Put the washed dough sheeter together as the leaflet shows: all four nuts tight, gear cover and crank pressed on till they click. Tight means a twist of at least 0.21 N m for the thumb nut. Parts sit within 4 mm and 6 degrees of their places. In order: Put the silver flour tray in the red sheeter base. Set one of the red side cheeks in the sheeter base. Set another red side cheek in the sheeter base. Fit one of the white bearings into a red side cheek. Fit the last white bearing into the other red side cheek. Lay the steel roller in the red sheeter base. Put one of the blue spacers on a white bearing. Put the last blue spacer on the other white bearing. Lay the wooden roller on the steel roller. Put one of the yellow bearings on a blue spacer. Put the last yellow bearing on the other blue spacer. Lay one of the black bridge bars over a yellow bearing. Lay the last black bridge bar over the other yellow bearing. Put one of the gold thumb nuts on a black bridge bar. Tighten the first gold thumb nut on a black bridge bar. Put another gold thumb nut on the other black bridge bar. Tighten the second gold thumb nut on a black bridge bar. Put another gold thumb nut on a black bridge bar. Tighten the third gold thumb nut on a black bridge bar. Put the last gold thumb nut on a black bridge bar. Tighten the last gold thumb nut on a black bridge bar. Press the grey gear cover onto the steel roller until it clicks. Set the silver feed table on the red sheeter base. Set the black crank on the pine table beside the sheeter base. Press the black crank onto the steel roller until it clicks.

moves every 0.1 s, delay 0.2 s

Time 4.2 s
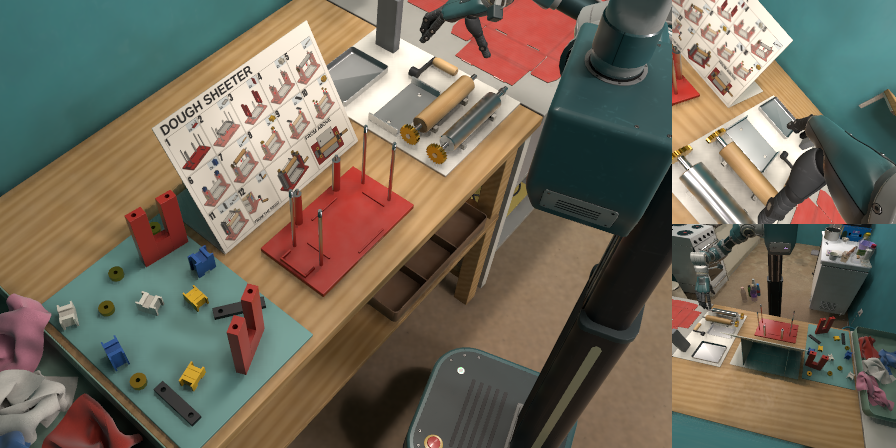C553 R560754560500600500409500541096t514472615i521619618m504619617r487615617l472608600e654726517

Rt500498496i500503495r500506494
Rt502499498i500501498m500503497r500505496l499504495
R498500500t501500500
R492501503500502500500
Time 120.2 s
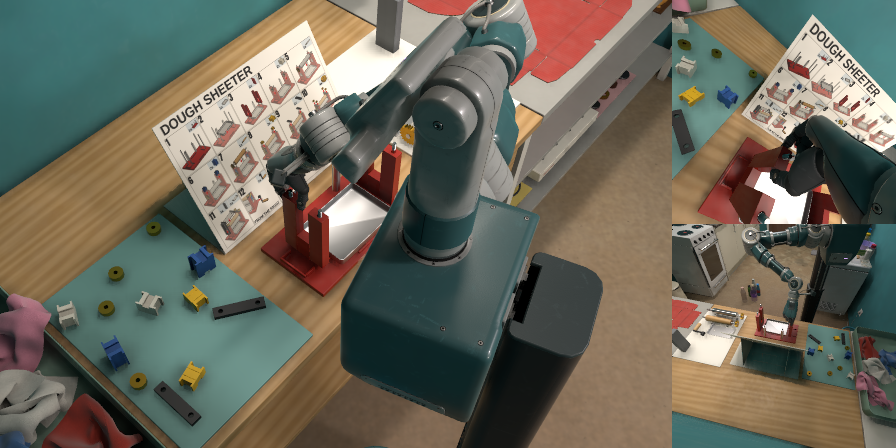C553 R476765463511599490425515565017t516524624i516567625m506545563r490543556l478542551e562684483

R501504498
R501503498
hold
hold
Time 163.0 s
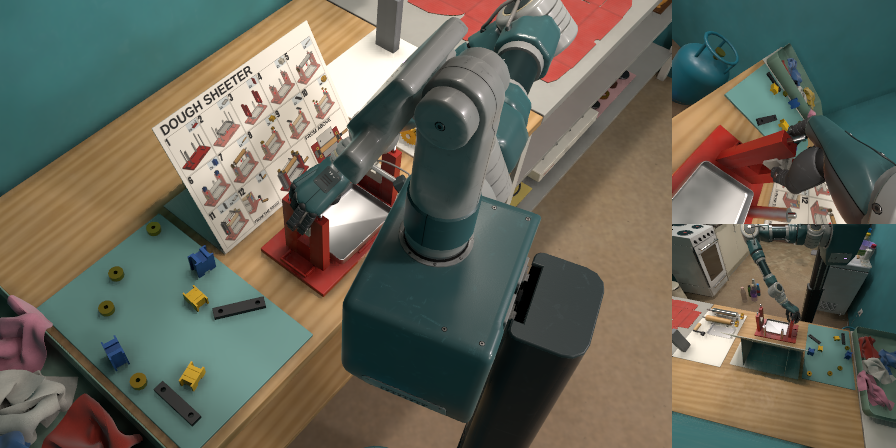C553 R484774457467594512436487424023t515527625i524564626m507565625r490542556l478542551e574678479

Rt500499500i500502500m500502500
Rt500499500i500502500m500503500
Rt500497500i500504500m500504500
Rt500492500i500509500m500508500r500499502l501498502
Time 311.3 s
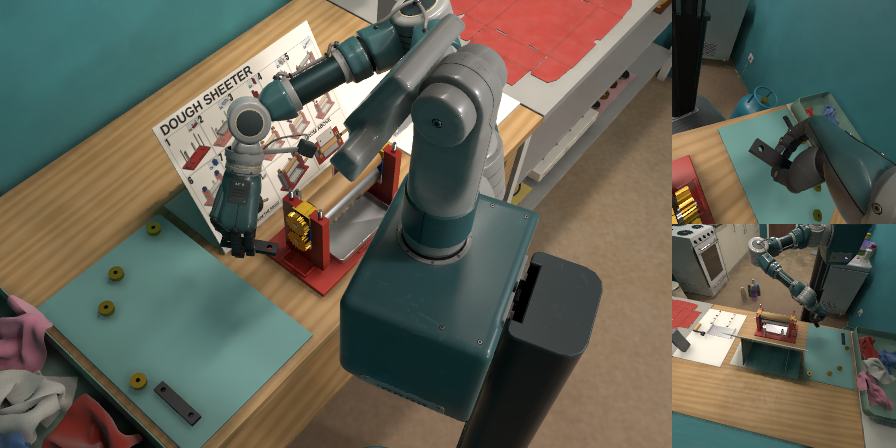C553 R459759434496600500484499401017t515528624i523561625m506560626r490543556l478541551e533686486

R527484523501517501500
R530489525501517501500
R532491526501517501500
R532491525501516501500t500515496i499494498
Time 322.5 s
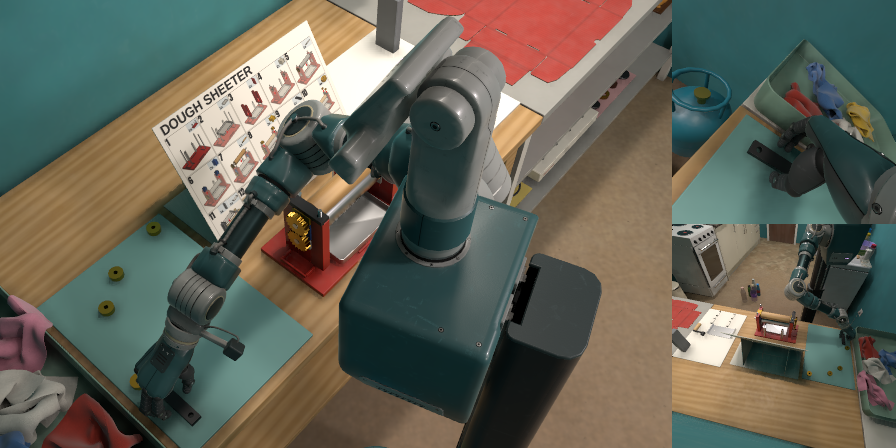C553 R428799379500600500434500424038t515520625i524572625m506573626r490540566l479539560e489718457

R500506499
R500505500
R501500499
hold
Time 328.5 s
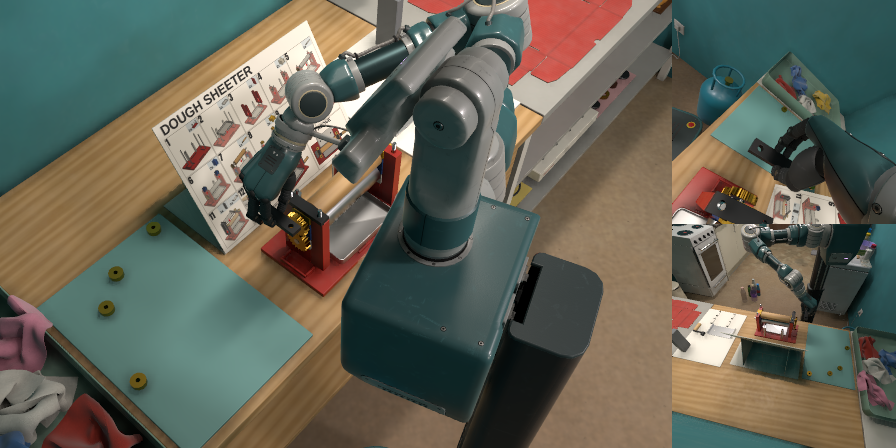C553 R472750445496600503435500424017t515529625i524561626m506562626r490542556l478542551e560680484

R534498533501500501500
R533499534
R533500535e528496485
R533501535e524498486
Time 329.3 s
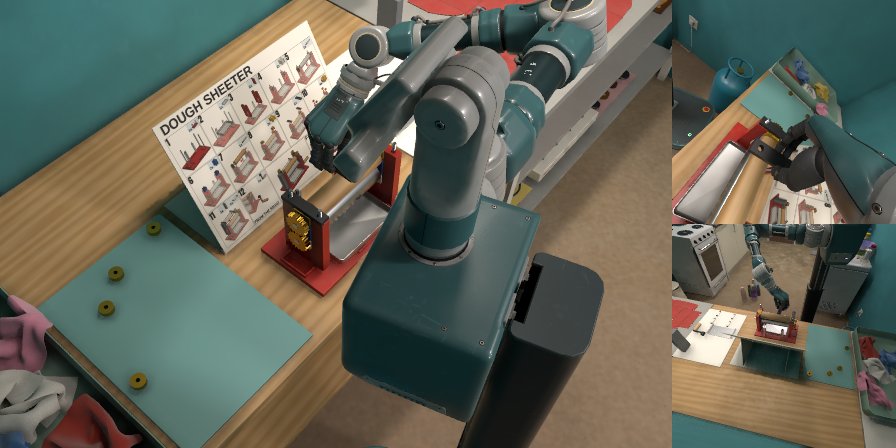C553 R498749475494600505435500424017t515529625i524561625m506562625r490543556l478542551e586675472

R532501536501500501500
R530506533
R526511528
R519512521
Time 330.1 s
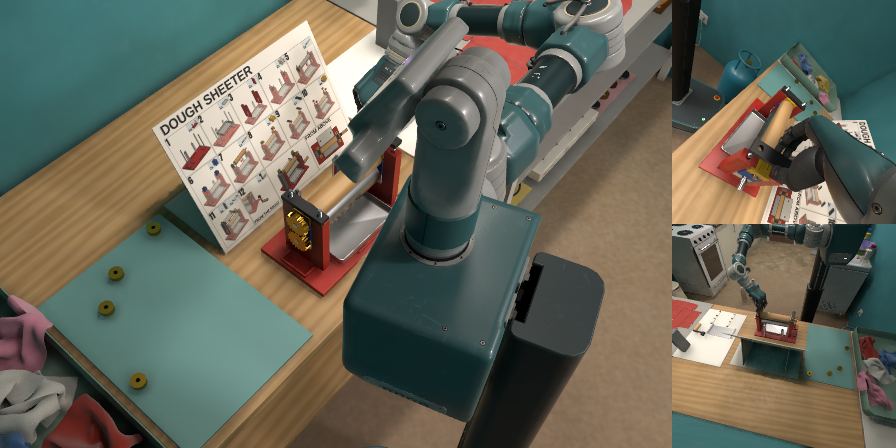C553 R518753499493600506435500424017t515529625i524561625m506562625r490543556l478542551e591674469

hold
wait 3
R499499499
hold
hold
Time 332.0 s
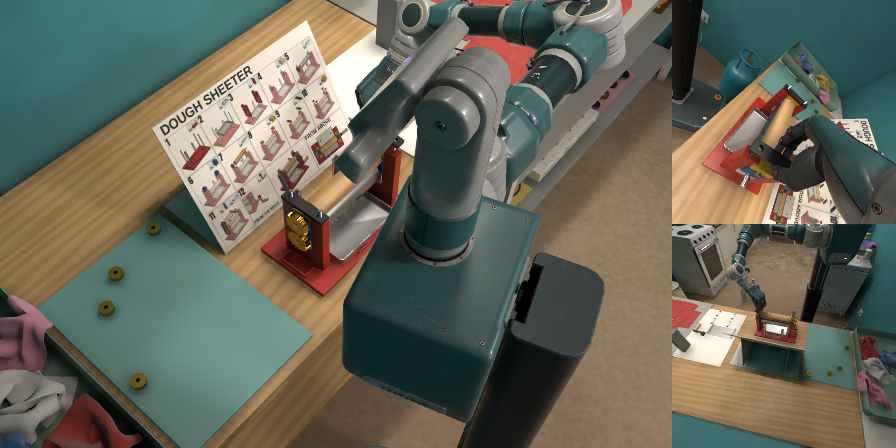C553 R519754499493600506435500424017t515529625i524561625m506562625r490543556l478542551e591674469

R499501499
R499502499
R499503498499499500500
R500502498
R500502499498500498500
R500501500498500497500t501515495i499493498m500494498
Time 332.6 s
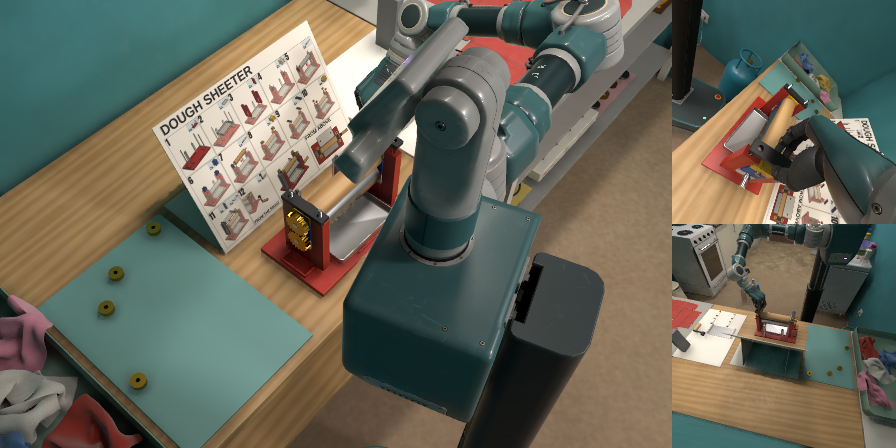C553 R519755499493600505435500424017t515529625i524561625m506562625r490543556l478542551e590674469

R499501499497500497500
R499502499498500497500
R499502499497500497500
R499502499498500497500
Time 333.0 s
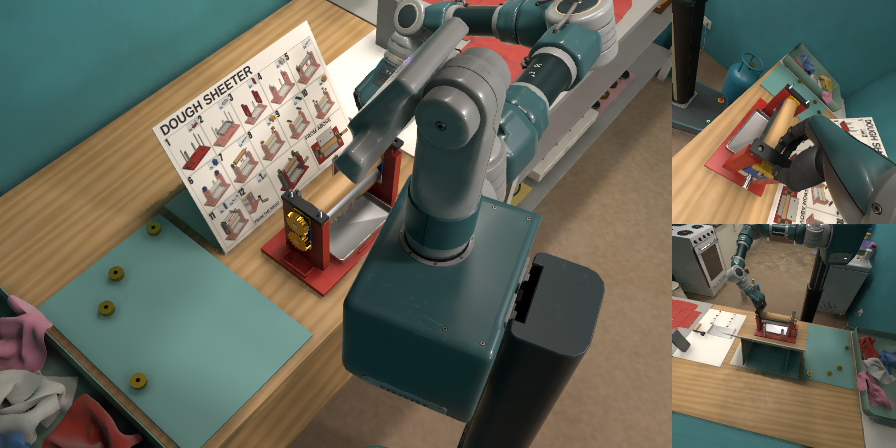C553 R519756499496600502436499423017t515530624i524562626m507562626r490543556l478542551e588675471

R499503499
R500503498
R500504498
R500504498
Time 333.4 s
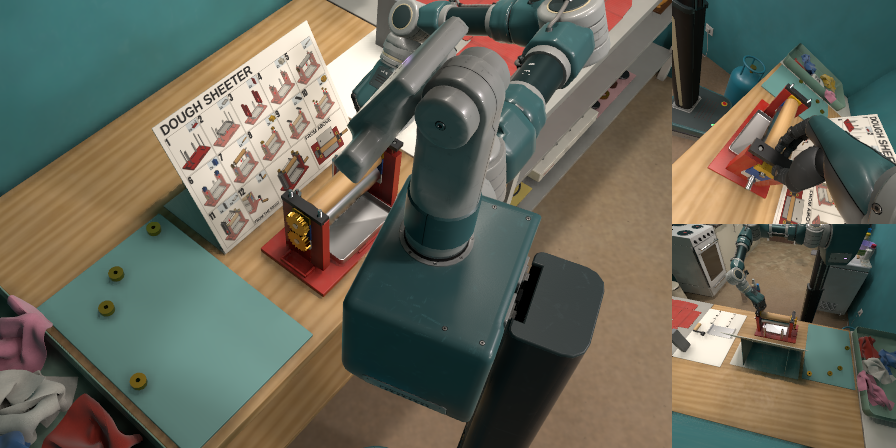C553 R518757499500600499436500423017t515530624i524562626m507562626r490543556l478542551e586675472

R500504499
R500504499
R499504498
R499503498
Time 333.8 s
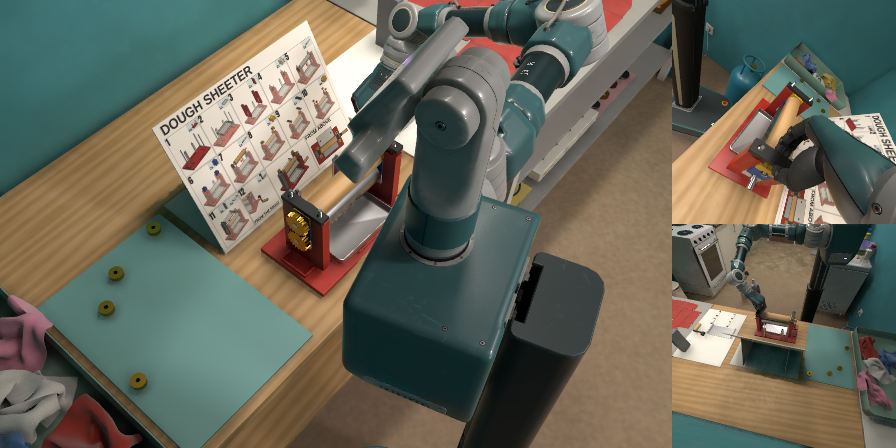C553 R518759499500600500436500423017t515530624i524562626m507562626r490543556l478542551e585675473

R500501498
hold
hold
Rt501508498i499496499m500497499
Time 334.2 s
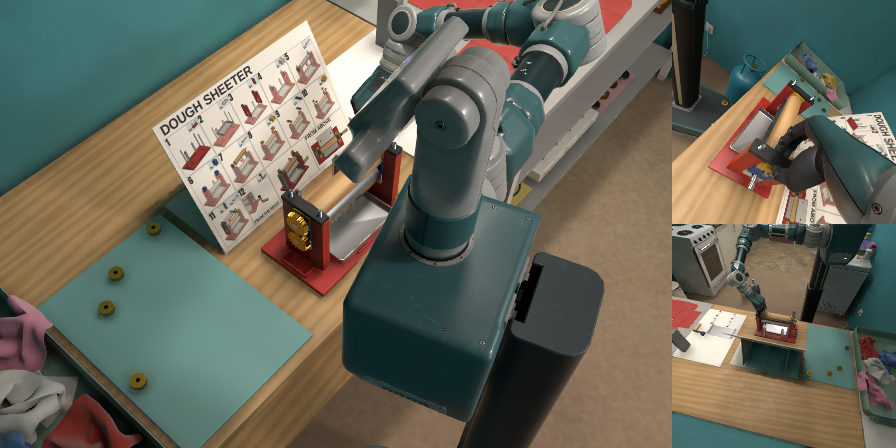C553 R518761499500600500436500424017t515530624i524562626m507562626r490543556l478542551e585675473

Rt501500500i500500501m500499500
Rt500499500i500501500m500501500
Rt500499500i500502500m500502500
Rt500499499i500502499m500503499
Rt500498500i500503500m500503500
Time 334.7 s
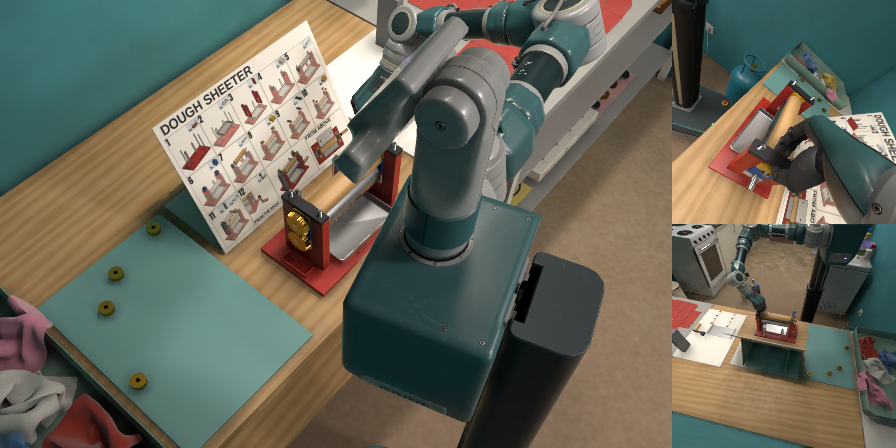C553 R518761499500600500436500423020t515527625i524563626m507563626r490543556l478542551e585675473

Rt500492500i500509500m500509500r500499502l500499503
Rt500493500r500498506
Rt500496500r500499505l501498506
hold
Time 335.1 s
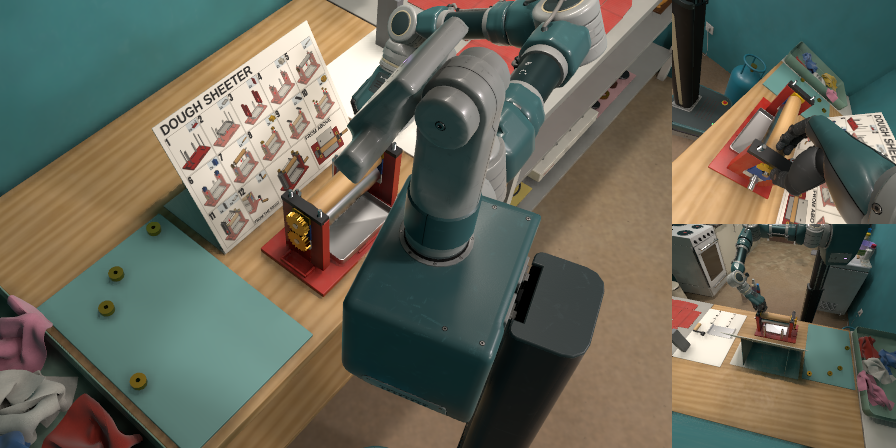C553 R518761499500600500436500423032t515523624i524569626m507570626r490542558l478541552e585675473

Rr500500502l500500503
Rr500500502l500500502
Rr500500502l500500502
Rr500500502
hold
Rr500499501
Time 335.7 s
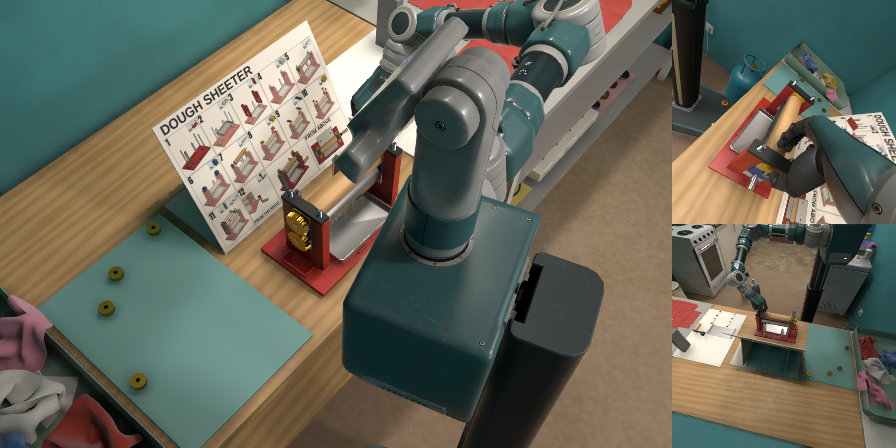C553 R518761499500600500436500423037t515520624i524573626m507573626r490541563l479540558e585675473

Rr500499501
R500496499
R500480499
R500465499
R500470498
R501486498
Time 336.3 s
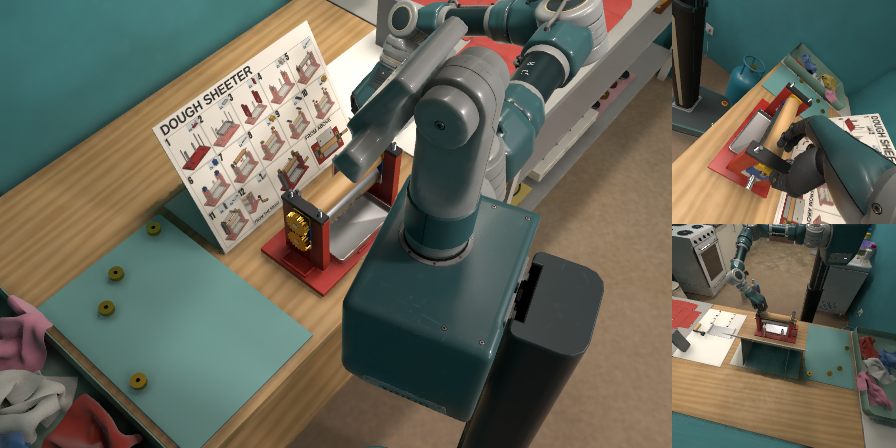C553 R518756499500600500436500423037t515520624i524573626m507573626r490540566l479539559e586675473

hold
hold
hold
Rt500499500i500502500m499499499
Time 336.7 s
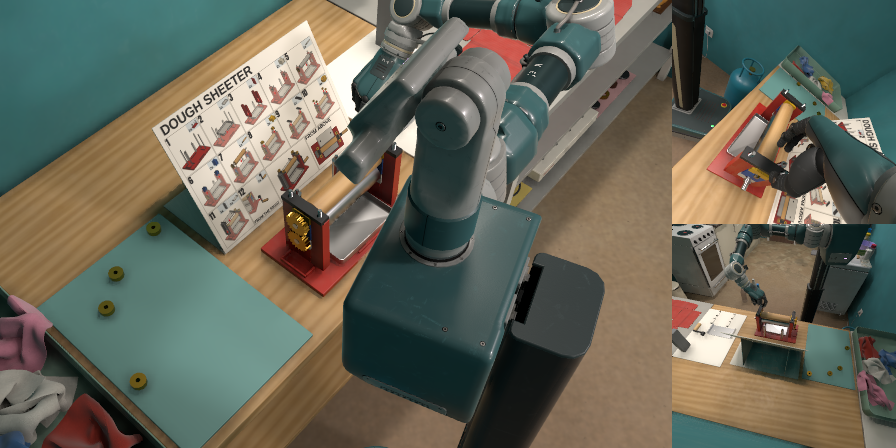C553 R518750499500600500436500423037t515520624i524573626m507573626r490540566l479539559e588674471

Rt499493501i498510501m499491495
Rt500481501i496521501m498475477
Rt500473499i494524499m499475462
Rt500475498i494522497m502483460
Ri495512497m501494476
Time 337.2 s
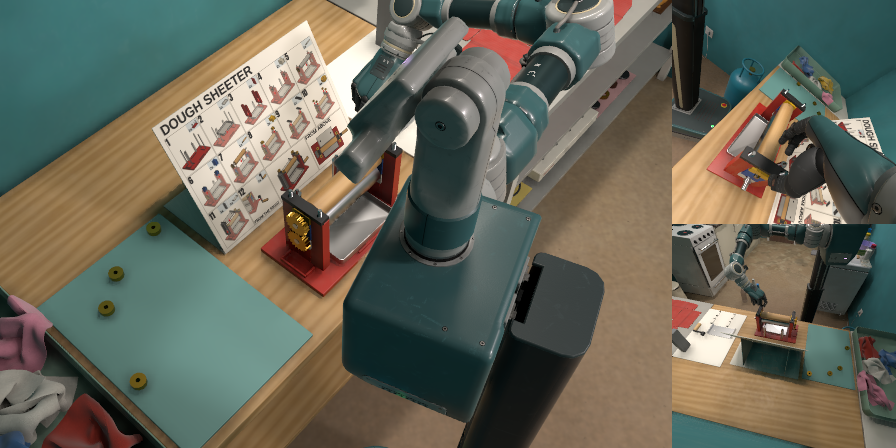C553 R518751499500600500436500423042t515516625i523580627m506566622r490540566l479539559e588674471

Rm500499489
Rm500500495
hold
R496499496t500502501i500498501
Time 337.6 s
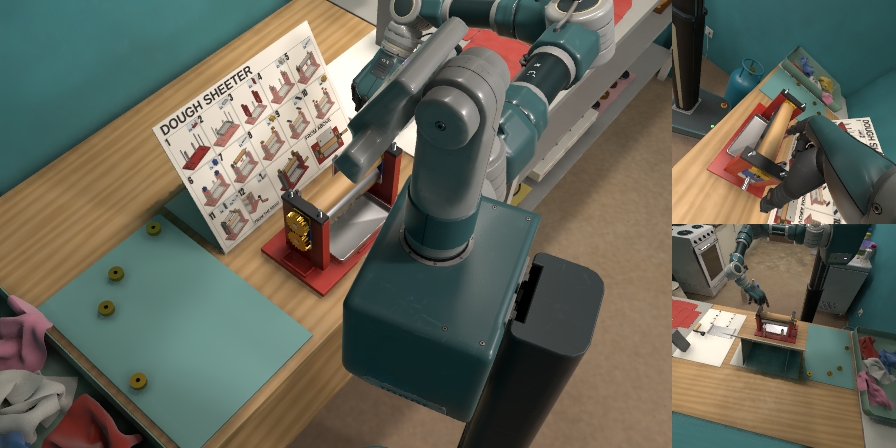C553 R518751499500600500436500423071t515488623i515606624m506543577r490540566l479539559e588674471

R491499490e499504502
R482498483t500504501i500496501
R473496476t500504501i500496501
R466495470t500506502i500493502m500500499
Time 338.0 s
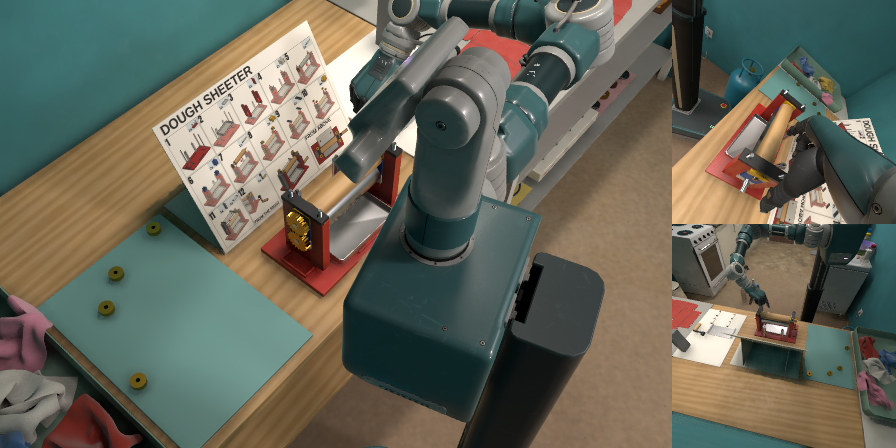C553 R517751498500600499436500423070t515489623i515604624m506543575r490540566l479539559e588675471

R461495466500501500500t500502500i500497500m501500500
R458496463500502500500t500506500i500495500
R458498462500503500500t500508499
R458498462500503501500t500508499i500496499
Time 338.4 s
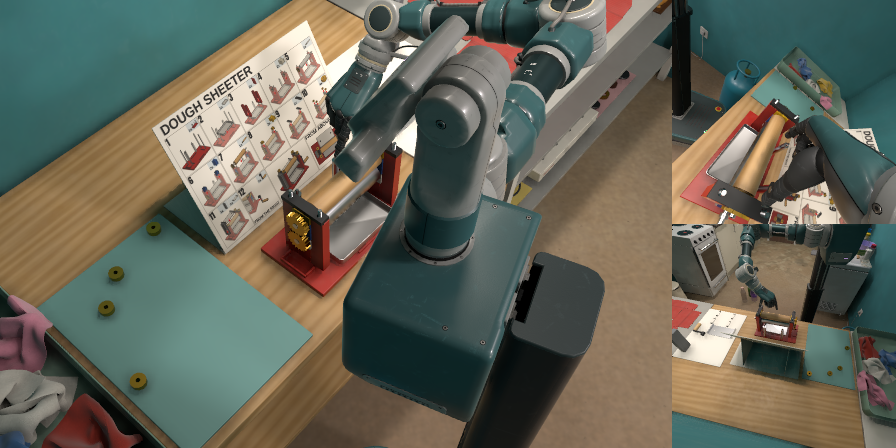C553 R504749487500600500435500424061t515494625i515597626m506543574r490540566l479539559e585675473

R457498464500503501500t500506499i500496500m499500500
R457498466500503500500t500505500i500495500
R457498468500503500500t500505500i500494500
R456498469500503501500t500505500
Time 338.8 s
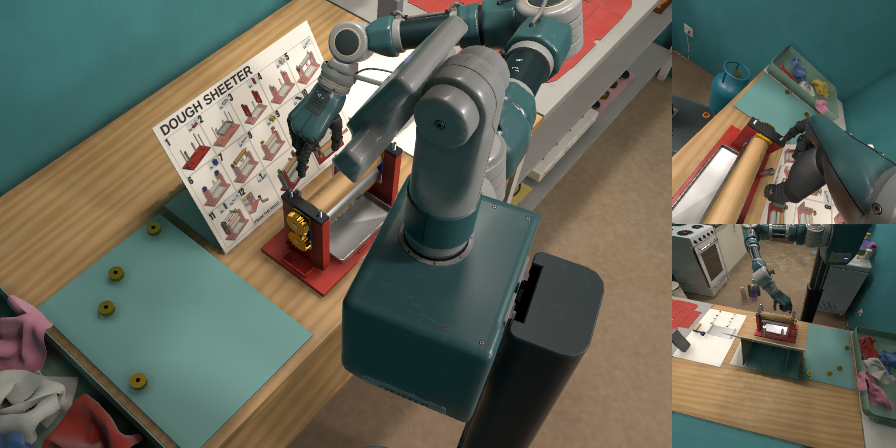C553 R487748472500600500432500426049t515504624i515592625m507543574r490540566l479539559e577676478

R455500469500503501500t500504500i500495500
R455504471501503500500t500504500i500494500e457504514
R454508474501503500500
R453512477t500501500i500498500
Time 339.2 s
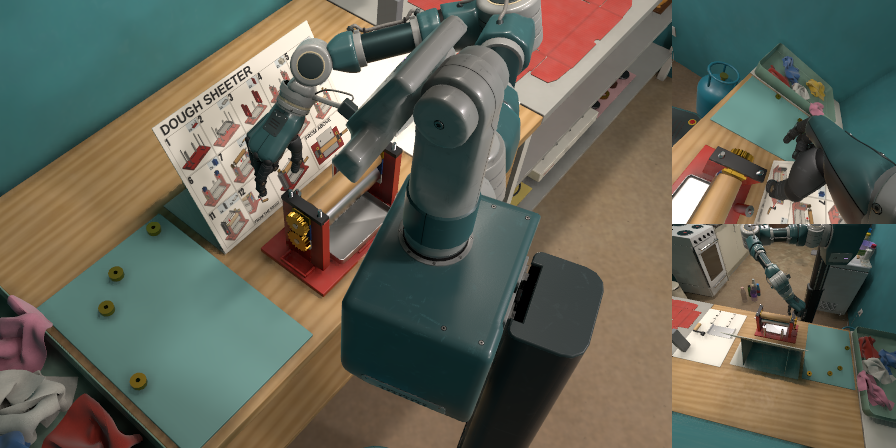C553 R472748461500600500430500429041t515509624i515586625m506543574r490540566l479539559e562679484

R453515478500502501500t500501500i500498500
R453515480500502501500t500506500i500493500m500500498r500500499l500500499
R452514482500502501500t500499500i500499500m500501500r500500501l500499500
R452513482500502501500t500504500i500495500m500500499r499500500
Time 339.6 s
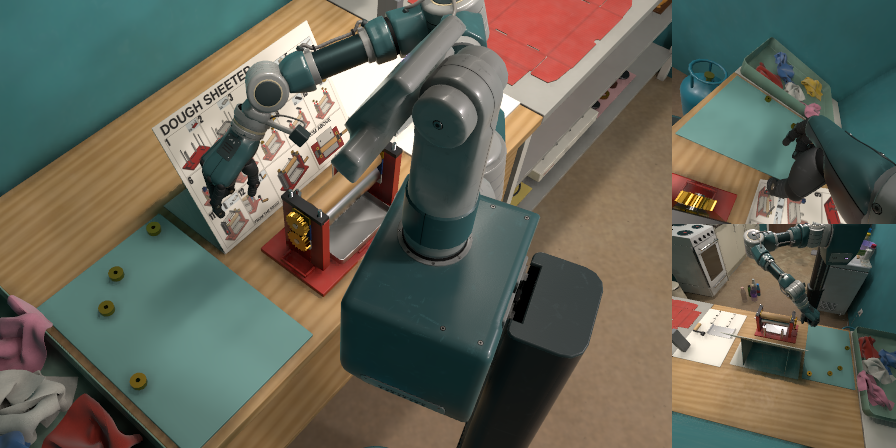C553 R451753450501600500427501431035t515512624i515581625m506543574r490540566l479539559e542681487

R453512481500502501500t501500500i500502500m500500501r500500501e450507492
R454512481501502501500t500501500i500501500
R453511481501502501500
R453513481t500501500i499500500
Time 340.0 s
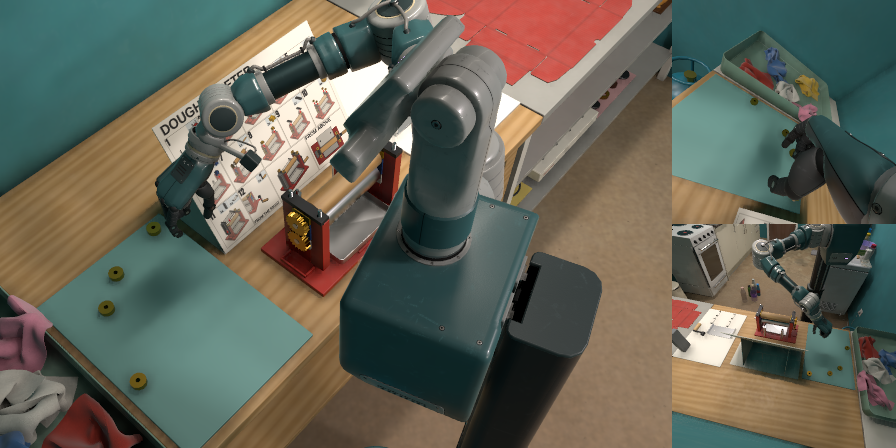C553 R431759443501600499425500433030t515515624i515576625m506543573r490540566l478539559e521685485

R452514482500502501500i500499500
R455519482t500503500i500497500
R458523483500502500500t500507499i501493499m500500498r500500498l501501499e459517474
R465530485t500501500i500500501m501500500r499500500l500501500
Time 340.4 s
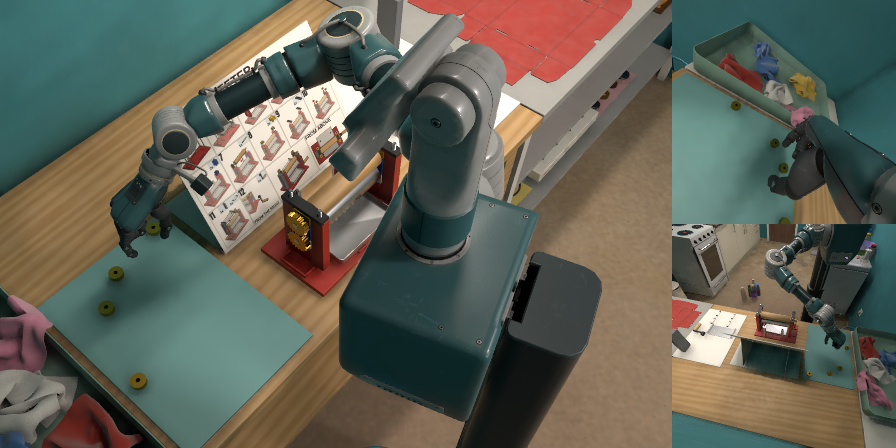C553 R412764436501600500424500435030t515515624i515578625m506543574r490540566l478539559e502690478

R470536489501501501500t500498500i500502500m500500501r500500501
R476540491r500500501l500500501
R480540492
R484535492
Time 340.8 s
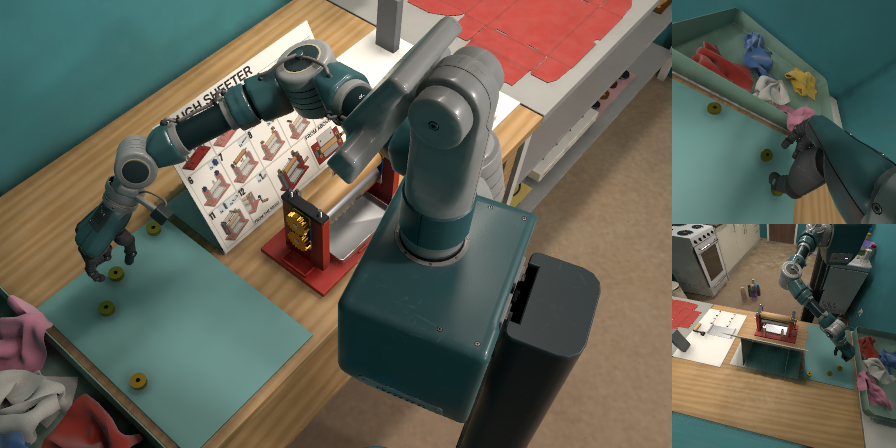C553 R397776430501600500423501436027t515518624i515576626m506543574r490540566l478539559e487698467

R487527493
R492517495
R497508497
hold
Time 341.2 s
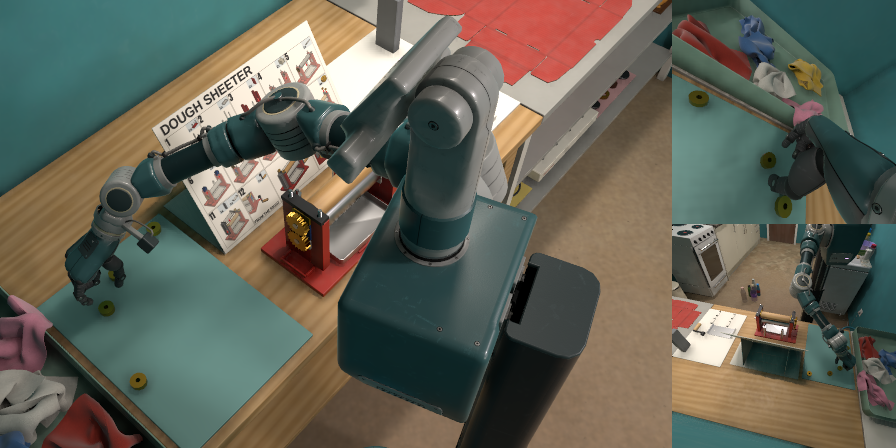C553 R389790427501600500423500437029t515516624i515577625m506543575r490540566l479539560e480709455

hold
hold
hold
R501502498
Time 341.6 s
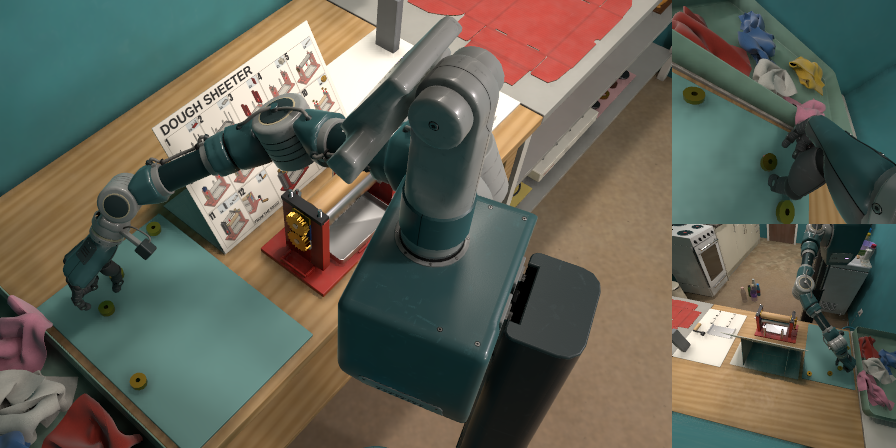C553 R388792426500600500423500437029t515516624i515577625m506543575r490540566l479539560e479711453

R501505498
R501509497
R501511496
R501513496
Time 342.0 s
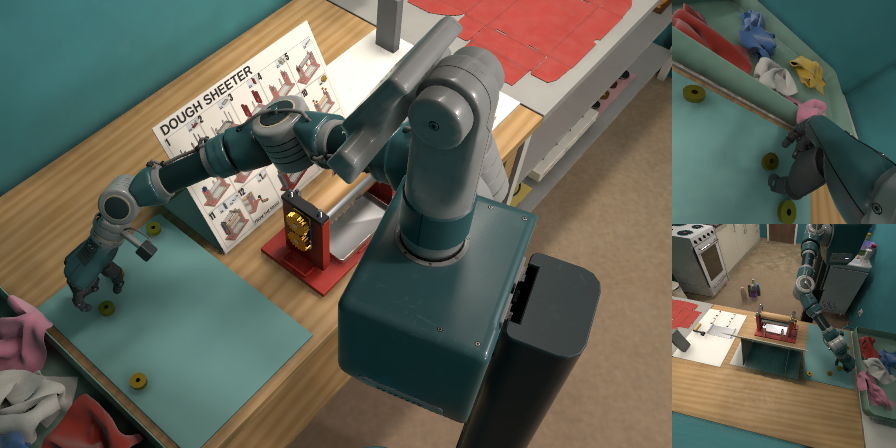C553 R388793426500600500423500437029t515516624i515577625m506543575r490540566l479539560e479711452

R501513498e495507488
R501512499e495506489
R500508499
R501504499
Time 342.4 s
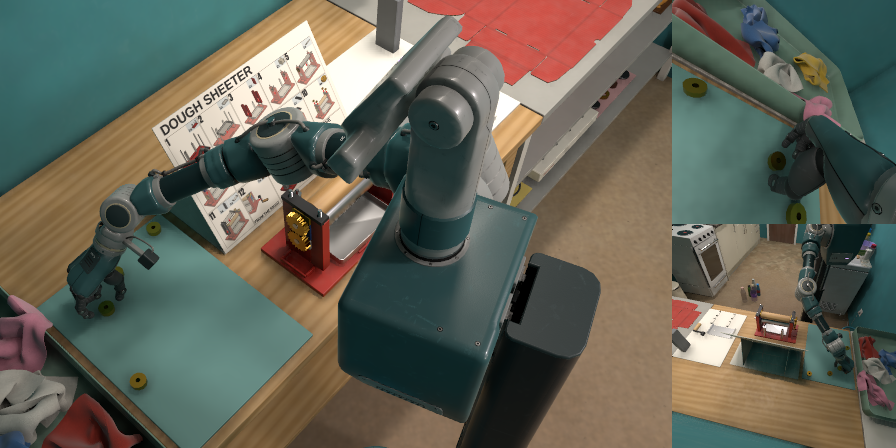C553 R388799426500600500423500437029t515516624i515577625m506543575r490540566l479539560e478714449

R501500498
hold
hold
hold
hold
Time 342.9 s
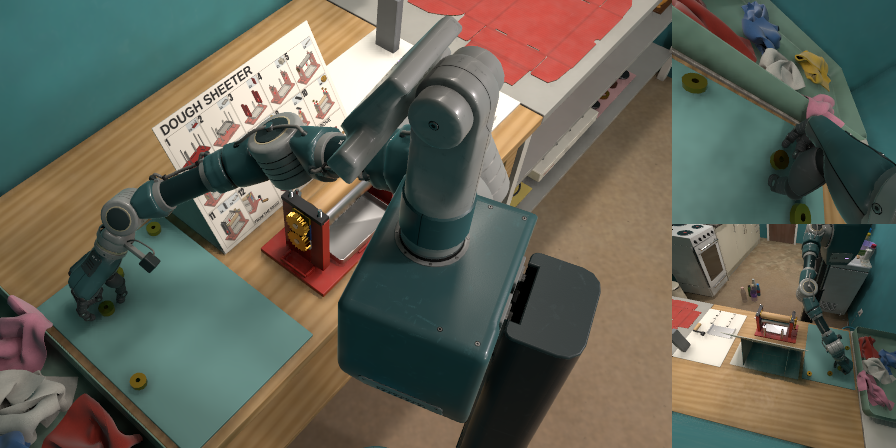C553 R388801426500600500423500437029t515516624i515577625m506543575r490540566l479539560e478715447

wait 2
R501497498t500502500i500499500
Rt500506500i500495500m500500498r500500499l500500499
R501497499t500503500i500499500m501500500r500500499l501500500
Rt500504500i500496500r500499500
Rt500504500i500496500m500500501r500500501l500500501
hold
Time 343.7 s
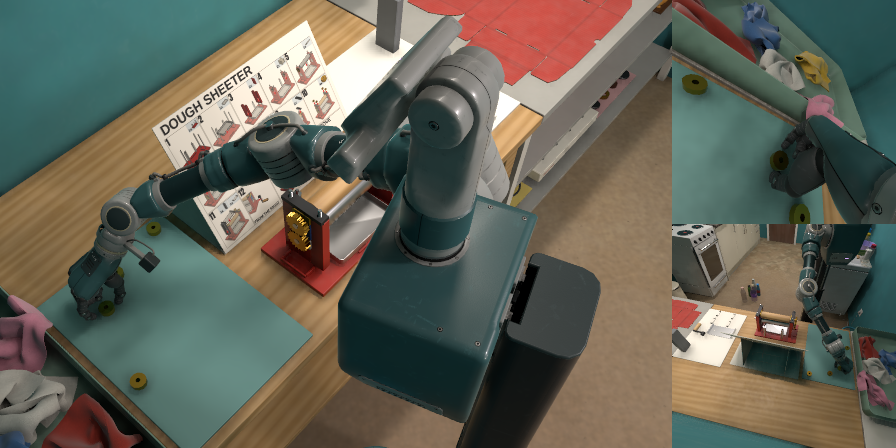C553 R388800426500600500423500437024t515520624i515575625m506543574r490540566l479539559e478715448

Rt500504500i500496500
Rt500504500i500496500
Rt500504500i500496500
Rt500504500i500496500
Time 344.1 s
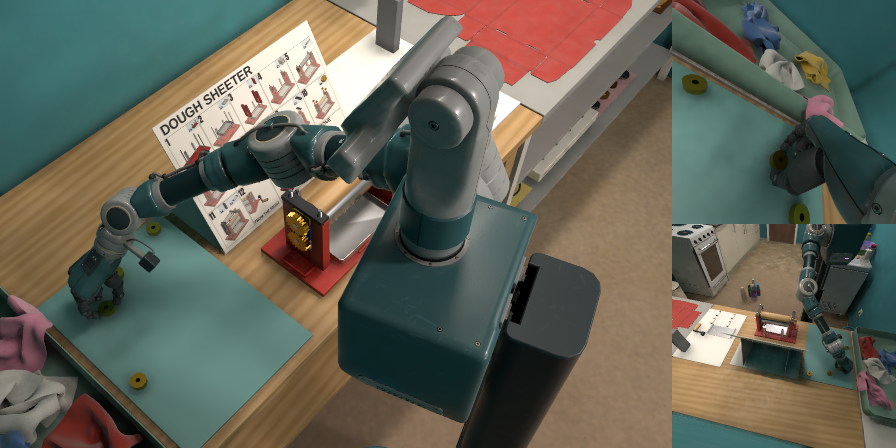C553 R388800426500600500423500437018t515524624i515570625m506543574r490540567l479539560e478715448

Rt500501500i499500500
Rt500506499i500495499m500500499r500500499l500500499
Rt500511497i501489497m500500497r500500497l500500497
Rt501514496i502486496l501500497
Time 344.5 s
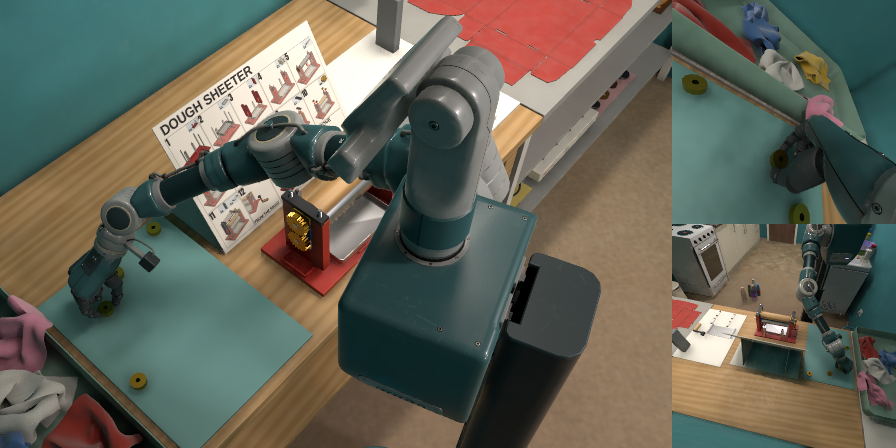C553 R388800426500600500423500437014t515526625i515568626m506543574r490540567l479539560e478715448

Rm500500497r500500497
Rt501514496i502486496m500500497r500500497l501501497
Rm500500497r500500497
Rm500500497r500500497l500500498
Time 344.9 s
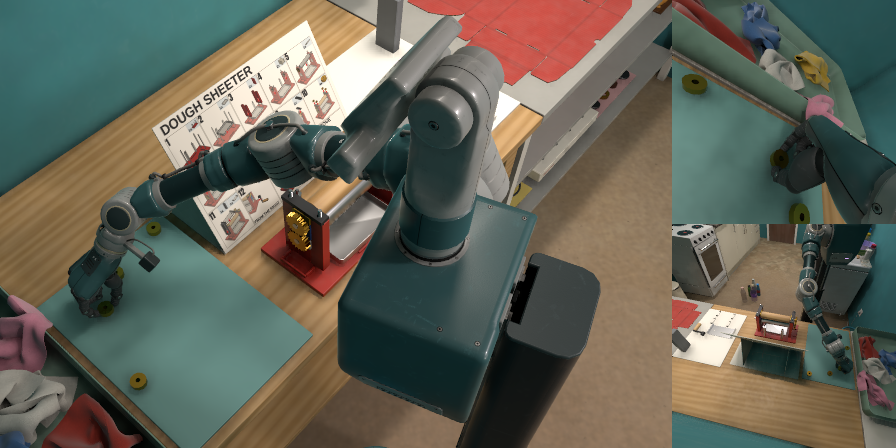C553 R388800426500600500423500437012t515528624i515567625m506543571r490540563l479539557e478715448

Rm500500497r500500497l500500498
hold
Rm500500497r500501497l500501498
R502494498
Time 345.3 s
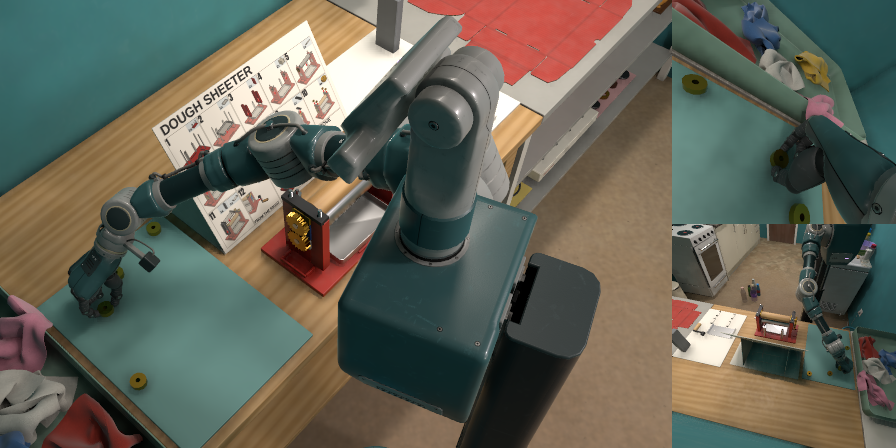C553 R388800426500600500423500437012t515529624i515567625m506543567r490540559l479540554e478715448

R503486498
R503475499m500501498r500501499l500501499
R504464501
R509459503
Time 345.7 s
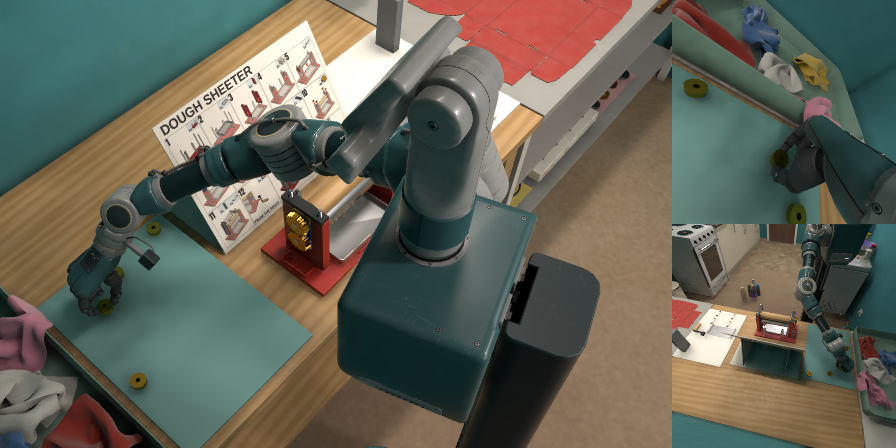C553 R388798425500600500423500437012t515529624i515567625m507543564r490541557l479541552e478714450

R518460505t500513496r499501499e515470530
R529465508
R538469512
R543474514
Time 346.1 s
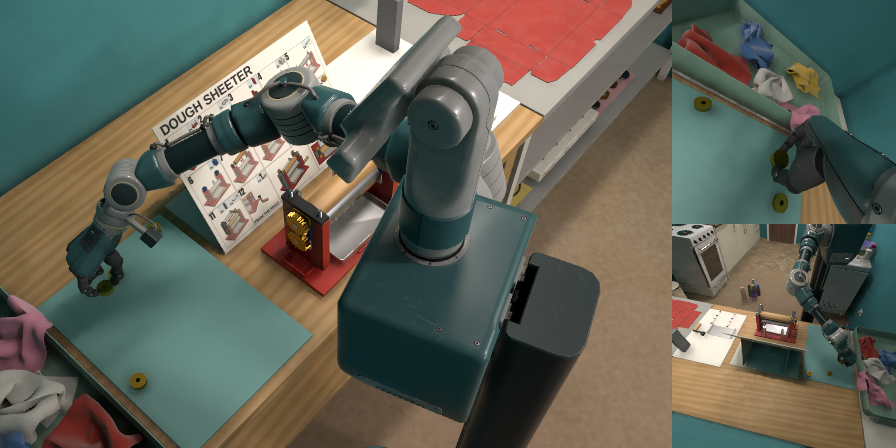C553 R392783427500600500423500437012t515529624i515567625m507544563r490542556l478542551e483704460

R544475516
R544476516
R543477516e540482522
R543477515e540482519
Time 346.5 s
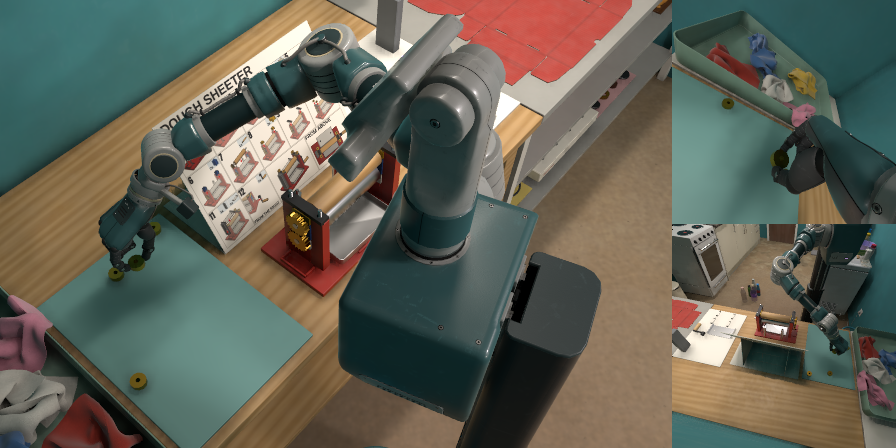C553 R410771434499600500423500437012t515528624i515567625m507544563r490542556l478542551e497694474

R542475515
R543474515
R543472515
R545476515
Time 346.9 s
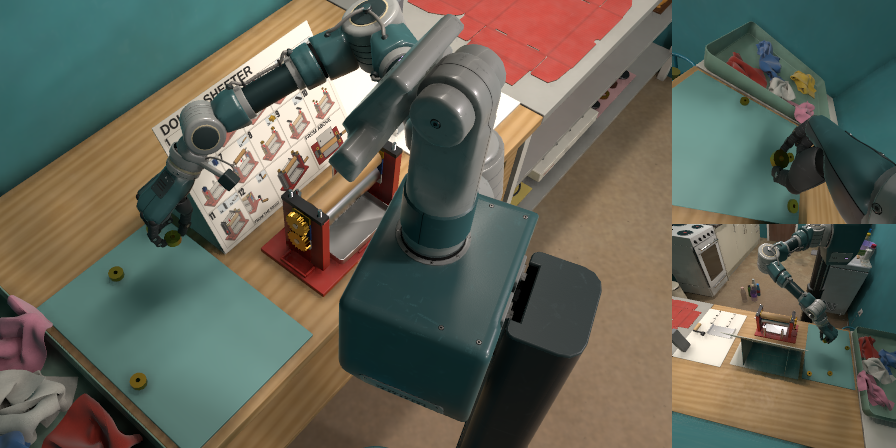C553 R427761441499600500422500437012t515528624i515567625m507544563r490542556l478542551e514686483

R546481515
R547487516
R547490517
R548492517
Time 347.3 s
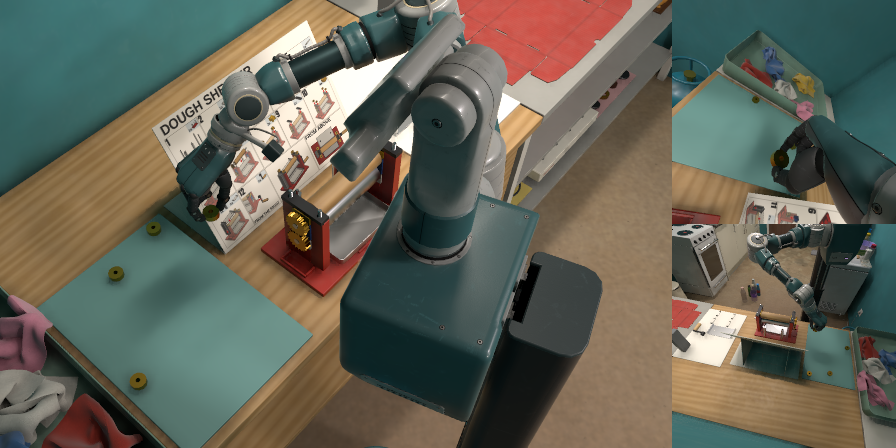C553 R445753448499600500423500437012t515529624i515567625m507544563r490542556l478542551e534682487

R550492517
R548493517
R543496518
R533502515
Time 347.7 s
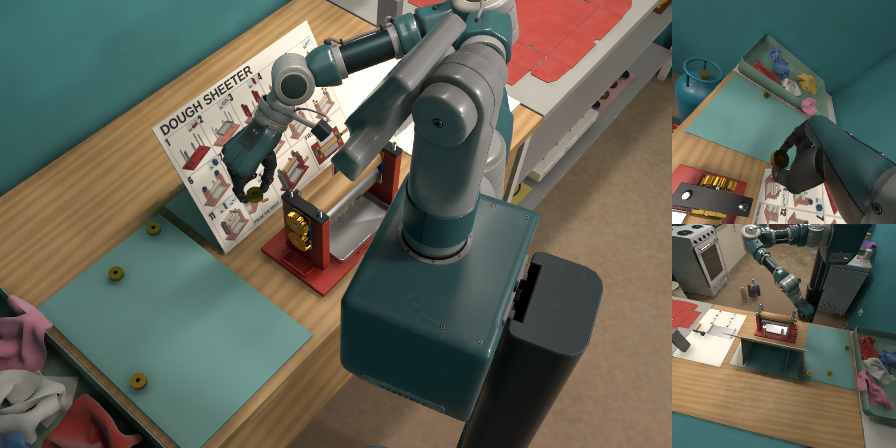C553 R464749456500600500423500437012t515529624i515567625m507544563r490542556l478542551e556679485

R522509512
R512510507
R505506502
hold
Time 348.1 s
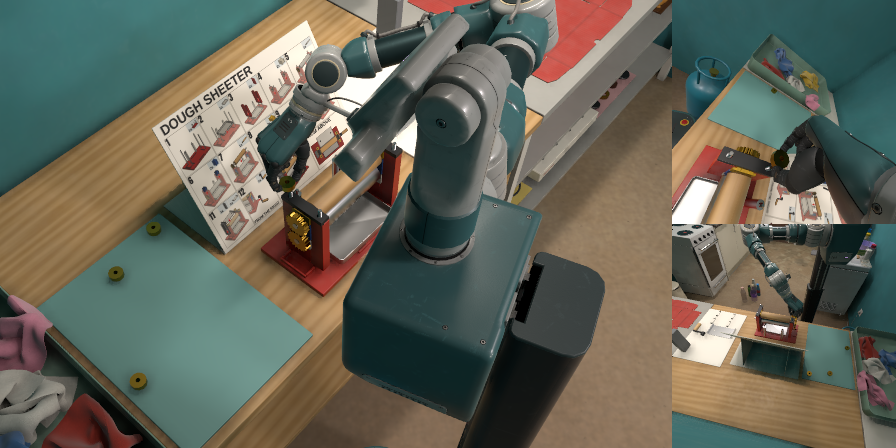C553 R476751462500600500423500437012t515529624i515566625m507544563r490542556l478542551e569677481

hold
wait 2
R500500500
R500502500
R500503500500500499500
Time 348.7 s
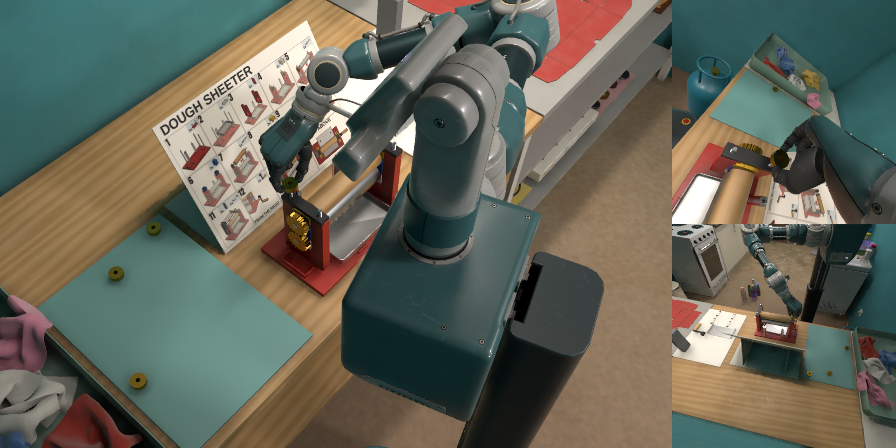C553 R477752463500600500423500437012t515529624i515567625m507544563r490542556l478542551e570677481

R500504500
R500503501
R500502501
hold
